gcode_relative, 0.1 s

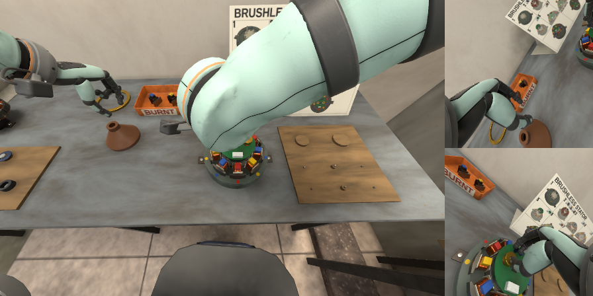R 430 7 952, 0 0 -100, 98 -19 0, 17, tips 12 31 100, 20 61 105, 5 60 105. L 466 272 1001, 0 0 -100, -96 26 0, 16, tips 13 -19 104, 13 -59 105, 6 -36 62. Base. Head 3 41. Camera 215 5 1232, 54 4 -84, 6 -100 -2

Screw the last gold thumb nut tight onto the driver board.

T1 G91 G1 X-0.9 Y0.1 Z-0.5 A-0.3 B0.1 C10.4 S52.6
T1 M100 (thumb) 0.2 -2.7 -0.8
T2 G91 G1 X-0.5 Y0.3 Z0.1 A0.0 B0.0 C0.0 S16.2
